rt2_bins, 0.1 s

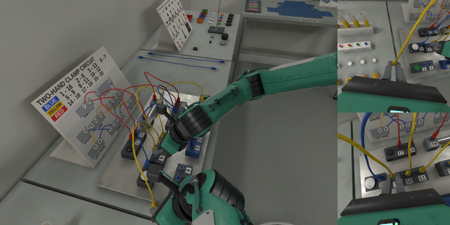R 643 -41 89, 59 -3 -81, -4 -100 0, 12. L 549 189 169, 57 -16 -81, -27 -96 0, 12. Base. Camera 436 429 684, 25 -72 -65, -94 -33 -1

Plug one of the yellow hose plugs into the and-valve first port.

0 128 128 128 128 128 128 255 128 128 128 128 128 128 255 128 128 128
